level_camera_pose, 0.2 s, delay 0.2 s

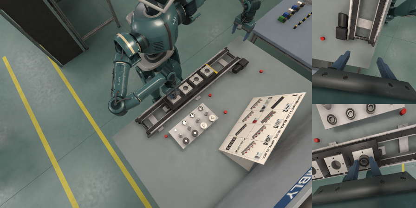R -10 928 438, 11 99 -13, -78 0 -62, 31. L 424 872 810, 0 100 0, -63 0 78, 80. Base. Camera 1943, -12 92 38, 99 13 0
R497732359511599487422500438031 L606718452500600500437500578080 B500500500

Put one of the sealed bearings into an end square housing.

R498734359511599487422500437019 L606718453
